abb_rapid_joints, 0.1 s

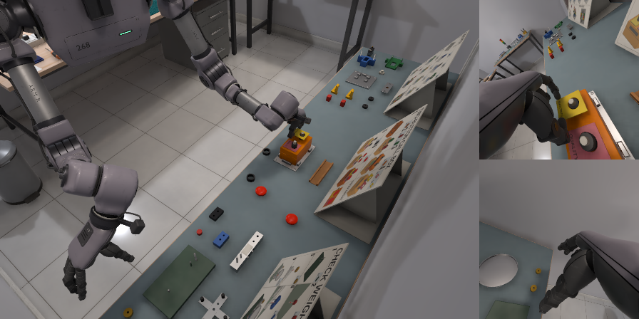R joints 28 1 97 140 111 -110, 562 -289 1039, 11 -1 -99, 5 -100 2, 96, tips 15 -12 123, 26 105 124, 5 106 125, -16 106 122, -40 102 103. L joints 5 18 84 -17 -102 109, 381 497 883, 1 -1 -100, 41 -91 1, 23, tips 15 -20 109, 23 -72 110, 5 -44 63, -12 -42 56, -28 -40 51. Torso joints 576. Base. Camera 988 -228 1720, -55 41 -73, 62 79 -2
T_ROB_R: MoveAbsJ [27.9,1.2,97.5,140.4,111.1,-110.5], vmax, fine, tool0;
T_ROB_R: g_MoveTo 96.0;
T_ROB_R: Set_thumb [15.0,-12.0,123.1];
T_ROB_R: Set_index [25.9,105.4,124.4];
T_ROB_R: Set_middle [5.0,106.3,125.3];
T_ROB_R: Set_ring [-16.1,106.2,121.7];
T_ROB_R: Set_little [-39.7,102.0,103.2];
T_ROB_L: MoveAbsJ [5.3,17.5,84.1,-17.0,-102.4,108.5], vmax, fine, tool0;
T_ROB_L: g_MoveTo 22.8;
T_ROB_L: Set_thumb [14.5,-19.9,109.0];
T_ROB_L: Set_index [23.2,-71.8,110.0];
T_ROB_L: Set_middle [5.0,-43.8,62.9];
T_ROB_L: Set_ring [-11.7,-41.9,56.1];
T_ROB_L: Set_little [-27.6,-39.7,50.9];
Set_torso [575.8];
Set_base [0.0,0.0,0.0];

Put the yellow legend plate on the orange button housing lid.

T_ROB_L: MoveAbsJ [5.4,17.4,83.1,-17.2,-101.6,108.8], vmax, fine, tool0;
T_ROB_L: g_MoveTo 8.1;
T_ROB_L: Set_thumb [18.5,-41.9,101.0];
T_ROB_L: Set_index [22.2,-52.0,100.7];
T_ROB_L: Set_middle [5.0,-44.8,62.9];
T_ROB_L: Set_ring [-11.7,-42.9,56.1];
T_ROB_L: Set_little [-27.6,-40.7,50.9];
